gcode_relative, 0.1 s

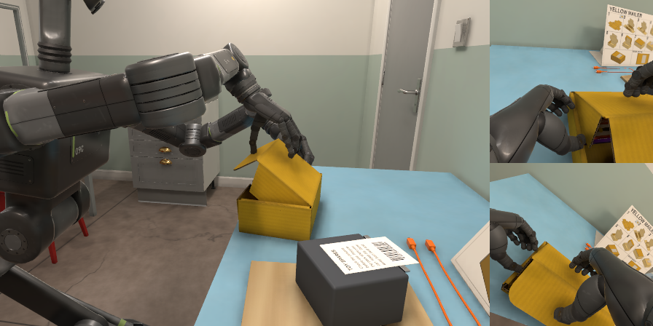R 544 16 153, 1 0 -100, 98 -18 1, 75, tips 15 -1 124, 21 89 125, 4 88 125, -12 90 122, -27 91 109. L 594 112 87, -11 -70 -70, -99 10 5, 50, tips 16 -14 124, 21 -79 125, 4 -79 125, -13 -80 122, -28 -82 110. Base. Camera 508 -766 356, -4 96 -29, 100 4 0

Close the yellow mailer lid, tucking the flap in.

T1 G91 G1 X-1.4 Y-0.8 Z-1.5 A-0.3 B-1.4 C-1.0 S71.8
T1 M100 (thumb) 0.1 1.5 0.0
T2 G91 G1 X-0.5 Y-0.2 Z0.2 A-0.2 B0.0 C-0.2 S52.8
T2 M100 (thumb) -1.2 0.9 -0.2
